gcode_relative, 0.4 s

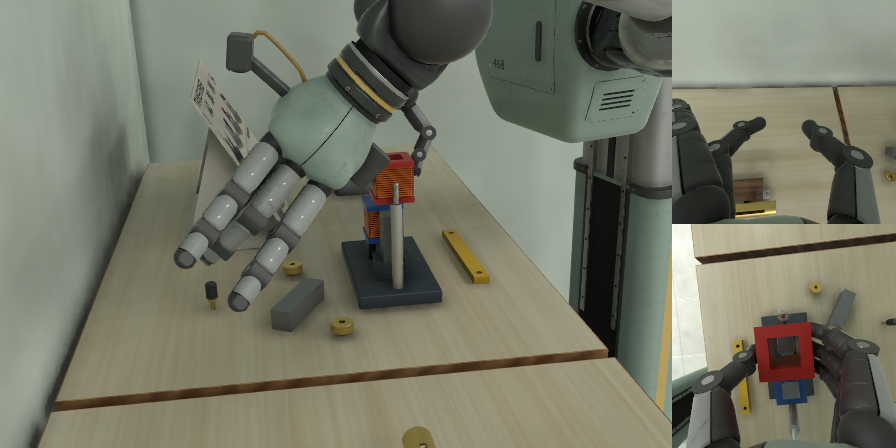R 414 112 188, 13 41 -90, 96 -29 1, 47, tips 0 -33 144, 23 32 147, 0 32 146, -23 32 146. L 754 543 294, 67 -26 -70, -36 -93 1, 41, tips 0 30 144, 23 -101 130, 0 -29 146, -23 -102 130. Base. Camera 880 1139 517, -32 -88 -34, -93 36 -5

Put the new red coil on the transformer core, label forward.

T1 G91 G1 X-0.5 Y0.1 Z-7.2 A0.0 B0.0 C0.0 S32.5
T2 G91 G1 X-0.3 Y0.1 Z0.3 A0.0 B0.0 C0.0 S42.1
